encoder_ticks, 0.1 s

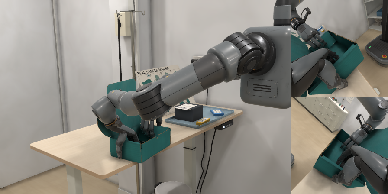R joints 62 22 -66 71 95 -58 -51, 561 86 931, -1 1 -100, -16 99 1, 32, tips 17 15 124, 25 63 124, 6 65 124, -14 61 121. L joints 34 58 -42 86 99 -70 -72, 538 270 903, -1 5 -100, 1 100 5, 56, tips 17 -9 124, 27 -88 124, 6 -76 124, -16 -86 121. Torso joints 766. Base. Camera -393 1074 1392, 70 -69 -21, -71 -71 -3
2758,2301,1292,2855,3126,1390,1468,32,17,15,124,25,63,124,6,65,124,-14,61,121,2431,2710,1567,3032,3172,1255,1231,56,17,-9,124,27,-88,124,6,-76,124,-16,-86,121,766,0,0,2048

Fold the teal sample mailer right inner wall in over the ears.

2760,2292,1293,2838,3130,1386,1460,32,17,16,124,25,63,124,6,65,124,-14,61,121,2433,2700,1544,3020,3145,1257,1238,54,17,-11,124,27,-86,125,6,-78,125,-16,-86,121,765,0,0,2048
